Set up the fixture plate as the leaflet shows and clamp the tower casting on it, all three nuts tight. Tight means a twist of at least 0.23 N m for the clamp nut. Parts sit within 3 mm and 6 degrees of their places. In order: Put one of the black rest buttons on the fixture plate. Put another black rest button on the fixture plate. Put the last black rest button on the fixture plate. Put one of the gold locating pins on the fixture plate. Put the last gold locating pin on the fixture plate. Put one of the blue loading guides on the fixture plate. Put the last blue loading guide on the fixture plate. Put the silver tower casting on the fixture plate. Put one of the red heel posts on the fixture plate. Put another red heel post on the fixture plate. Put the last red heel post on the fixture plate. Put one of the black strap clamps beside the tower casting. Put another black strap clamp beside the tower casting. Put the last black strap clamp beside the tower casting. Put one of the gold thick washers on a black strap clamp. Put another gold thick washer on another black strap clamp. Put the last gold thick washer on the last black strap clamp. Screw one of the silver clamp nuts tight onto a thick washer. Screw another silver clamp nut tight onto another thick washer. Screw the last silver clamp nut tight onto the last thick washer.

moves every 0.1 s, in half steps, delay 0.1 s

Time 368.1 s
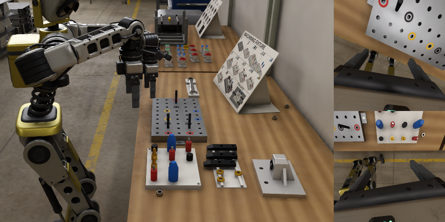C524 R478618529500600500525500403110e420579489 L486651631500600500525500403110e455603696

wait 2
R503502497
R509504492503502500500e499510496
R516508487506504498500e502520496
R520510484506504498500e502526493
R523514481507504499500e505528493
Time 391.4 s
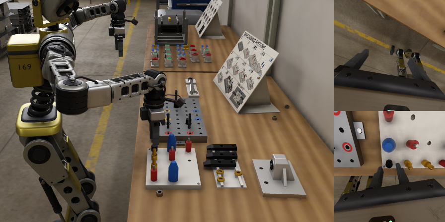C524 R494660540500600500525500403035e441601491 L446631709500600500525500403110e385597743

hold
R500510500
R501520502
R501528502
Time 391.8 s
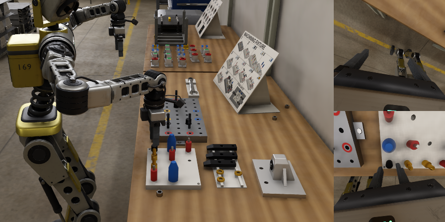C524 R494661540500600500525500403035e441601491 L446631709500600500525500403110e385597743

R501528502
R500524500
R500518500
hold
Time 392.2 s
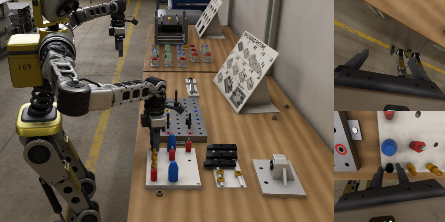C524 R495667540500600500525500403035e442602492 L446631709500600500525500403110e385597743

R500502500
R500500500500500500464
hold
hold
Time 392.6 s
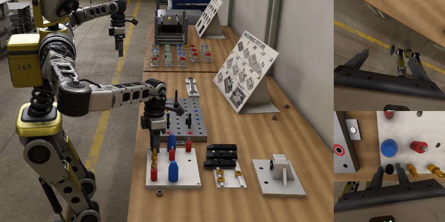C524 R495668540500600500525500403035e442602492 L446631709500600500525500403110e385597743

hold
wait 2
R500490500
R500478500
R500464500
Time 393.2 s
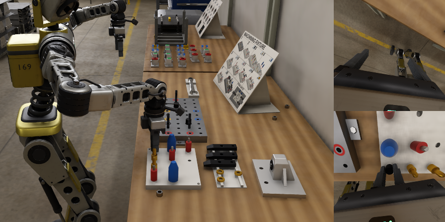C524 R495667540500600500525500403020e442602492 L446631709500600500525500403110e385597743

R501454502
R502432512
R506414523
R512416550
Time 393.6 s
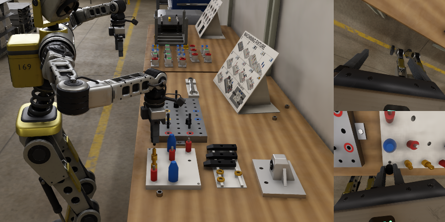C524 R495657541500600500525500403020e442601492 L446631709500600500525500403110e385597743

R518432573e570502536
R521458593
R523482605
R524496609
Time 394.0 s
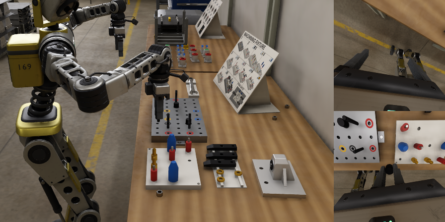C524 R498642556500600500525500403020e455601499 L446631709500600500525500403110e385597743

R524502606
R523518602
R521536593
R515558570
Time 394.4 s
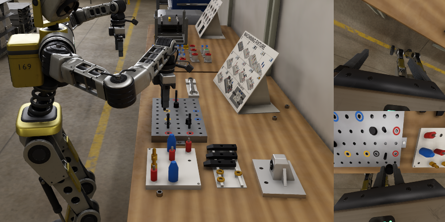C524 R503643578500600500525500403020e472605516 L446631709500600500525500403110e385597743

R509572544e515526532
R503566520e502520509
R502546506
R500528500
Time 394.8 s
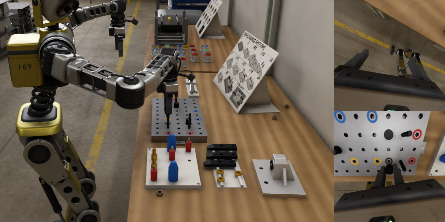C524 R505656589500600500525500403020e477610524 L446631709500600500525500403110e385597743

R499514498
hold
R500500500
hold
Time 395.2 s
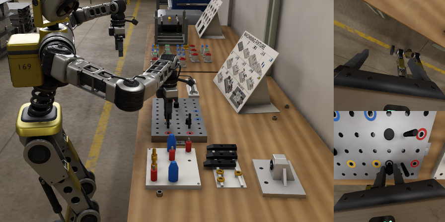C524 R505660589500600500525500403020e476611524 L446631709500600500525500403110e385597743

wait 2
R501504502
R501508502
R500512500
R500510500
R500510500
